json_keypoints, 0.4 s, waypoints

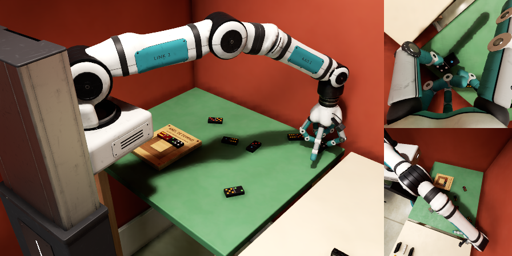R 684 -364 789, 0 0 -100, 12 99 0, 39, tips 0 -28 133, 113 -36 129, 16 22 133, -17 23 133, 21 7 98. Base. Camera -406 -719 1535, 65 55 -53, 63 -78 -3
{"arm": {"points": [683.6, -363.8, 909.0, 680.1, -393.3, 789.0, 687.5, -334.3, 789.0], "thumb": [0.0, -27.8, 132.8], "index": [112.9, -36.3, 129.2], "middle": [16.1, 22.1, 132.8], "ring": [-16.6, 22.6, 132.6], "little": [20.8, 6.7, 98.1]}, "base": [0.0, 0.0, 0.000]}

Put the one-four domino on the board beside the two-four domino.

{"arm": {"points": [678.9, -359.9, 882.7, 675.1, -389.5, 762.6, 683.0, -330.2, 762.7], "index": [112.1, -36.1, 129.8], "middle": [16.2, 22.2, 132.8], "ring": [-16.6, 22.7, 132.5], "little": [20.6, 6.7, 95.6]}, "base": [-0.2, 0.0, 0.000]}
